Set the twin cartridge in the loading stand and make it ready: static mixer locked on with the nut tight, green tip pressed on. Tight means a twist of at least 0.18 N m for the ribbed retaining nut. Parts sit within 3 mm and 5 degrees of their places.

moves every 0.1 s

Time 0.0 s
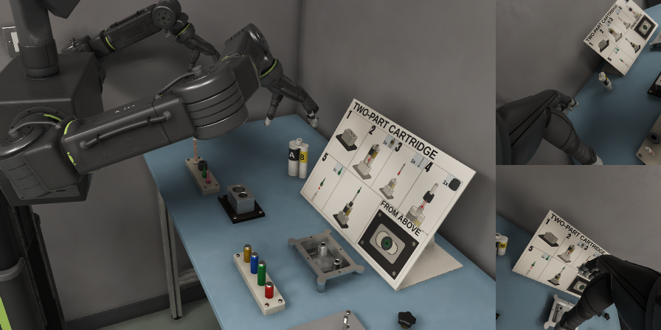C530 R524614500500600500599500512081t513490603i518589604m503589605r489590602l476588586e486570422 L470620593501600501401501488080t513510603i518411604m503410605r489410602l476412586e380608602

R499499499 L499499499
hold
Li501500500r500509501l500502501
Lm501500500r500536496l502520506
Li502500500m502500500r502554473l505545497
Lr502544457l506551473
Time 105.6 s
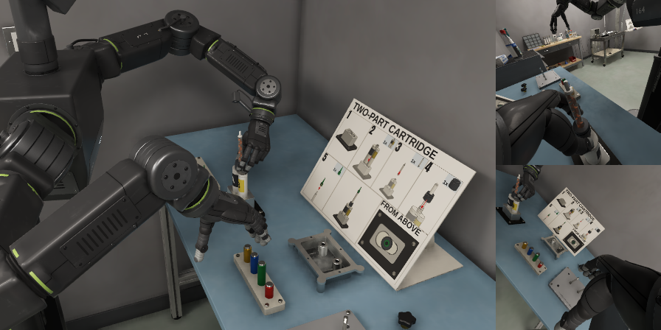C530 R493620400500600500585500553081t513490603i518589604m503590605r489590602l476588586e417604348 L496655526456589490479500598039t513487604i520435605m505435605r491466555l482467550e454588584

L498500502500478499500e477511520
Re502501500 L498500502500479500500
L498499502500479500500e478510517
L499498502499479500500
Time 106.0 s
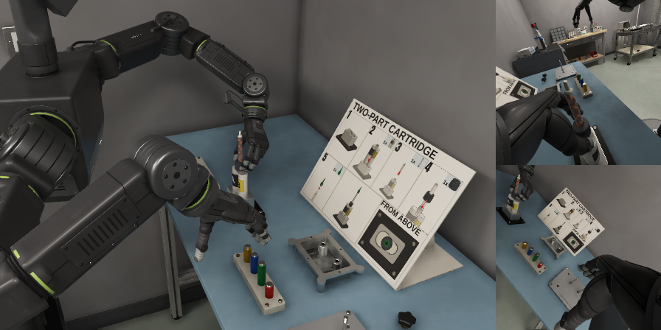C530 R493620400500600500585500553081t513490603i518589604m503590605r489590602l476588586e417605348 L496655527460589480455500589039t513487604i520435605m505435605r491466555l482467550e447590591

L498500502499478500500
L498499502500478500500
L498499502500478500500
L498499502500479500500
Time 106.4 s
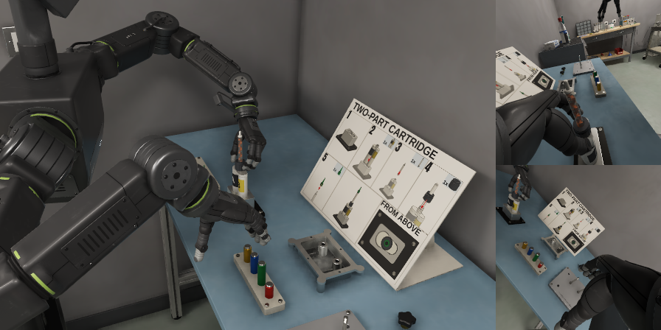C530 R493620400500600500585500553081t513490603i518589604m503590605r489590602l476588586e417605348 L496655527467589469432500574039t513487604i520435605m505435605r491466555l482467550e439591595

L498500502500479500500
L498500502500479499500e484499508
L498500501500478499500e484500508
L498499501500478500500e486499507
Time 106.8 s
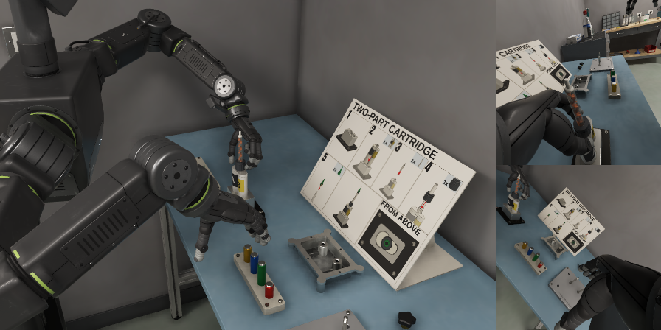C530 R493620400500600500585500553081t513490603i518589604m503590605r489590602l476588586e417605348 L496655527476589462415500553039t513487604i520435605m505435605r491466555l482467550e433590598

L498499501500479500500
L497499501500479500500e489497504
L497499500500479500500e489502504
L497499500500478500500
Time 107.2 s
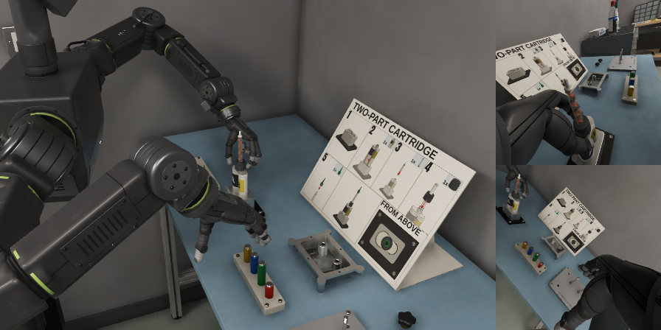C530 R493620400500600500585500553081t513490603i518589604m503590605r489590602l476588586e417605348 L495656527485589458406500533039t513487604i520435605m505435605r491466555l482467550e429589600

L498498500500478500500e489514505
L498499500499478499500
L498500501499478499500
L499500501500478499500
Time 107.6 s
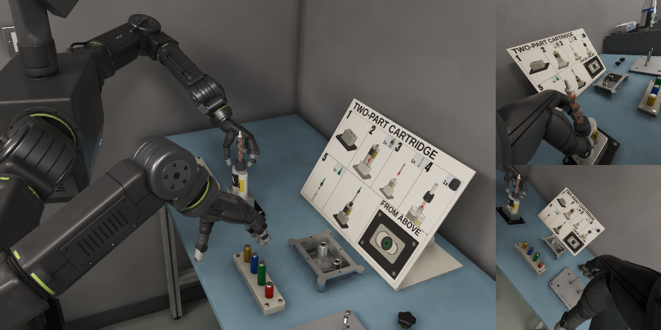C530 R493620400500600500585500553081t513490603i518589604m503590605r489590602l476588586e417605348 L495655527499589455400500504039t513487604i520435605m505435605r491466555l482467550e425594602

L498500500500478500500
L498499500500478500500
L498499500500479500500
L498500500500479499500
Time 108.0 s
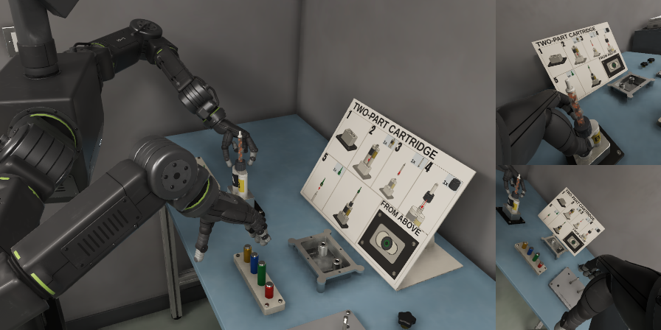C530 R493620400500600500585500553081t513490603i518589604m503590605r489590602l476588586e417605348 L495655527510589457403500477039t513487604i520435605m505435605r491466555l482467550e426597602

L498500500500478499500
L498500499500478500500
L498499499500478500500
L498499499500479500500
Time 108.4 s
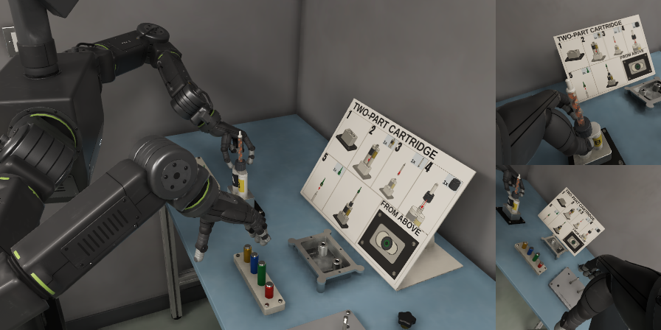C530 R493620400500600500585500553081t513490603i518589604m503590605r489590602l476588586e417605348 L495655527522589461412500452039t513487604i520435605m505435605r491466555l482467550e431599600

L497500499500479500500e523503489
L497500499500479500500e526499487
L497500495500480500500e537477480
Re500498500 L498500498500483500500e539458476
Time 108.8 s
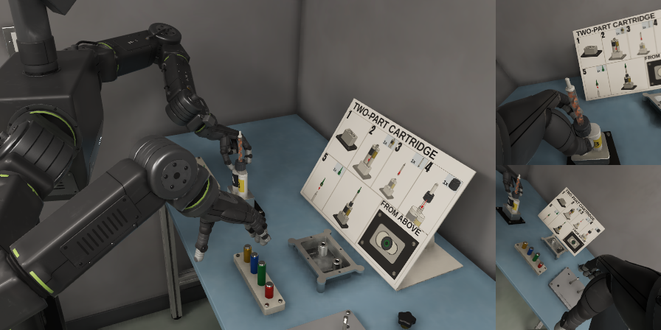C530 R493620401500600500585500553081t513490603i518589604m503590605r489590602l476588586e417604348 L495655526531589467427500432039t513487604i520435605m505435605r491466555l482467550e440598595

L499499501501490500500e528461481
Re502504500
Le504492496
hold
